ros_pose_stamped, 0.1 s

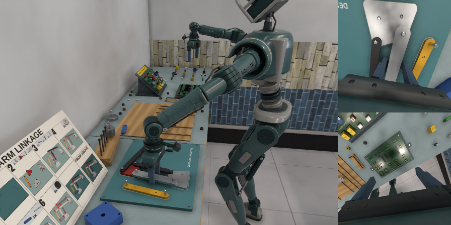R 537 -265 240, 0 0 -100, 0 -100 0, 110. L 235 727 32, 0 0 -100, -17 98 0, 41. Base. Camera -199 1373 652, 45 -79 -42, -87 -49 -1
right_pose: {position: {x: 0.5373, y: -0.2655, z: 0.2404}, orientation: {x: 1.000, y: 0.000, z: 0.000, w: 0.000}}
right_gripper: {position: 0.1100}
left_pose: {position: {x: 0.2354, y: 0.7274, z: 0.0323}, orientation: {x: -0.087, y: 0.996, z: 0.001, w: 0.002}}
left_gripper: {position: 0.0405}
base: {forward: 0.0000, left: 0.0000, turn_left: 0.000}

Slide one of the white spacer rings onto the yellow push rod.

right_pose: {position: {x: 0.5373, y: -0.2655, z: 0.2405}, orientation: {x: 1.000, y: 0.000, z: 0.000, w: 0.000}}
left_pose: {position: {x: 0.2354, y: 0.7273, z: 0.0523}, orientation: {x: -0.087, y: 0.996, z: 0.002, w: 0.002}}
left_gripper: {position: 0.0315}
